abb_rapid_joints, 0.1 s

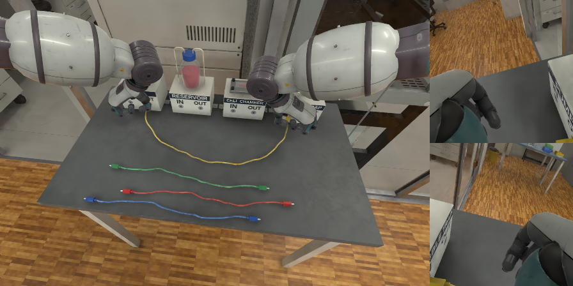R joints 114 30 -121 103 -102 99 3, 666 -191 87, 20 -5 -98, -27 -96 0, 13, tips 24 34 134, 26 82 135, 9 55 92. L joints 116 50 -121 105 -109 92 -13, 669 355 88, 19 -6 -98, 26 -96 11, 13, tips 24 -35 133, 26 -82 135, 8 -54 92. Torso joints 516. Base. Head 7 53. Camera 163 9 629, 60 7 -80, 12 -99 0
T_ROB_R: MoveAbsJ [114.3,29.6,-120.6,102.6,-101.9,99.0,3.1], vmax, fine, tool0;
T_ROB_R: g_MoveTo 13.4;
T_ROB_R: Set_thumb [23.9,34.3,133.6];
T_ROB_R: Set_index [25.7,81.7,135.1];
T_ROB_R: Set_middle [8.9,54.5,92.4];
T_ROB_L: MoveAbsJ [115.6,49.8,-120.5,105.3,-109.1,91.8,-12.6], vmax, fine, tool0;
T_ROB_L: g_MoveTo 13.1;
T_ROB_L: Set_thumb [24.3,-34.5,133.3];
T_ROB_L: Set_index [25.7,-81.8,135.3];
T_ROB_L: Set_middle [8.1,-54.2,92.3];
Set_torso [515.5];
Set_base [0.0,0.0,0.0];
Set_head [7.0,53.0];

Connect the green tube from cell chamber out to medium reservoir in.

T_ROB_R: MoveAbsJ [113.2,28.5,-119.3,102.2,-95.7,101.3,12.0], vmax, fine, tool0;
T_ROB_R: g_MoveTo 13.1;
T_ROB_R: Set_thumb [23.9,34.4,133.6];
T_ROB_R: Set_index [25.6,81.6,135.0];
T_ROB_R: Set_middle [8.9,54.4,92.0];
T_ROB_L: MoveAbsJ [114.7,49.7,-119.8,105.5,-104.8,95.6,-4.8], vmax, fine, tool0;
T_ROB_L: g_MoveTo 13.0;
T_ROB_L: Set_thumb [24.5,-34.2,133.4];
T_ROB_L: Set_index [25.7,-81.9,135.3];
T_ROB_L: Set_middle [8.5,-54.0,92.1];
Set_torso [516.5];
